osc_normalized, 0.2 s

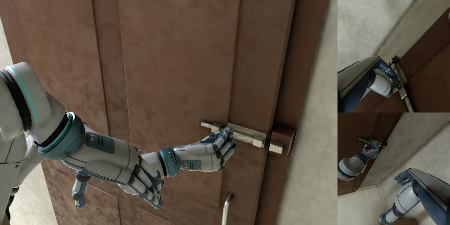R 450 -216 1395, 0 0 -100, 100 0 0, 93, tips 15 -10 122, 21 103 119, 4 105 123, -13 105 119, -28 101 98. L 700 12 1299, 70 69 17, -70 71 1, 8, tips 15 -36 122, 21 -60 122, 4 -60 123, -12 -58 120, -27 -62 108. Camera 463 -609 1798, 14 82 -55, 98 -18 -1

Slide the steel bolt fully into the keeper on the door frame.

[0.000, 0.000, 0.000, 0.000, 0.000, 0.000, -1.00, 0.000, 0.000, 0.000, 0.000, 0.000, 0.000, 0.000, 0.000, 0.000, 0.000, 0.000, 0.000, 0.000, 0.000, 0.000, 0.000, 0.000, 0.000, 0.000, 0.000, 0.000, 0.91, 0.001, -0.013, -0.001, 0.000, 0.000, 0.000, 0.000, 0.011, 0.000, 0.000, 0.000, 0.000, 0.000, 0.007, 0.000]
